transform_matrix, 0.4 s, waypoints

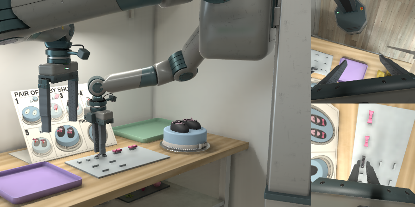R 614 -326 41, -1 -5 -100, -90 44 -1, 23. L 504 138 265, 0 0 -100, 0 100 0, 128. Base. Camera -131 1167 549, 32 -93 -19, -94 -33 2
right matrix: -0.442 -0.897 -0.013 0.614 -0.896 0.442 -0.050 -0.326 0.051 -0.010 -0.999 0.041; gripper: 0.023
left matrix: -1.000 0.000 -0.002 0.504 0.000 1.000 0.001 0.138 0.002 0.001 -1.000 0.265; gripper: 0.128
base: 0.000 0.000 0.000

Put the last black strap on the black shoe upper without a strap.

right matrix: -0.442 -0.897 -0.014 0.614 -0.896 0.442 -0.051 -0.327 0.051 -0.010 -0.999 0.031
left matrix: -1.000 0.000 -0.001 0.504 0.000 1.000 0.001 0.138 0.001 0.001 -1.000 0.265
base: 0.000 0.000 0.001
